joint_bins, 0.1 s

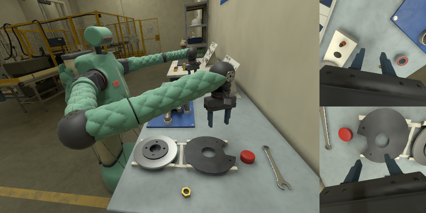R joints 91 59 -82 94 -90 98 -75, 821 -431 167, 1 -1 -100, -94 -34 -1, 60. L joints 85 58 -77 114 91 -99 -7, 702 288 148, 0 0 -100, -89 -45 0, 40. Torso joints 553. Base. Camera 729 -973 535, -24 86 -45, 97 21 -12

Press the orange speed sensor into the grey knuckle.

132 127 128 127 130 132 128 138 132 128 130 120 131 124 121 93 114 128 128 128
